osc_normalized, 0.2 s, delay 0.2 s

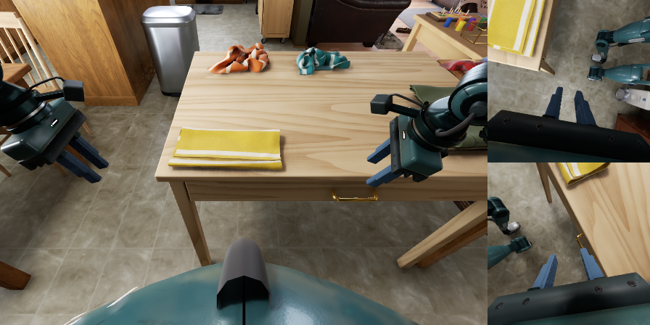R 409 -261 927, 23 17 -96, 94 -28 18, 45. L 389 275 950, -1 -34 -94, -100 0 1, 24. Base. Head 0 48. Camera 108 0 1282, 67 0 -74, 0 -100 0

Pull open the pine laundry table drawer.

[0.010, -0.060, -0.110, -0.084, -0.143, 0.056, 0.18, 0.000, 0.000, 0.000, 0.000, 0.000, 0.000, 0.57, 0.000, 0.000, 0.000, 0.000, 0.000]
